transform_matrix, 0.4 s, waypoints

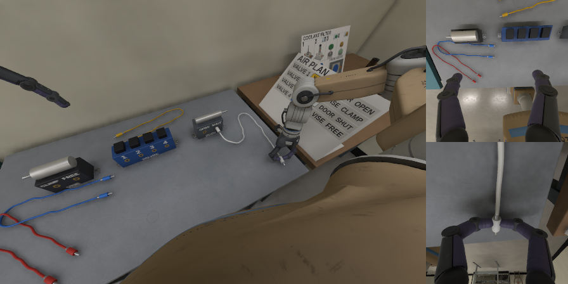R 225 -437 7, -25 6 -97, -23 -97 0, 8, tips 0 -13 129, 0 11 129. L 453 227 367, 0 0 -100, 0 -100 0, 126, tips 0 75 146, 0 -74 147. Base. Head -26 54. Camera 84 -34 566, 52 -25 -81, -44 -90 0
right matrix: 0.939 -0.232 -0.253 0.225 -0.223 -0.973 0.062 -0.437 -0.260 -0.002 -0.966 0.007; gripper: 0.008; thumb: 0.000 -0.013 0.129; index: 0.000 0.011 0.129
left matrix: 1.000 0.000 -0.003 0.453 0.000 -1.000 0.002 0.227 -0.003 -0.002 -1.000 0.367; gripper: 0.126; thumb: 0.000 0.075 0.146; index: 0.000 -0.074 0.147
base: 0.000 0.000 0.000
head: -0.452 0.944

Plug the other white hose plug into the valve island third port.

right matrix: 0.939 -0.231 -0.253 0.224 -0.223 -0.973 0.063 -0.437 -0.261 -0.002 -0.965 0.042; gripper: 0.000; thumb: 0.000 0.003 0.118; index: 0.000 -0.013 0.112
left matrix: 1.000 0.000 -0.001 0.453 0.000 -1.000 0.000 0.228 -0.001 0.000 -1.000 0.367
head: -0.450 0.943
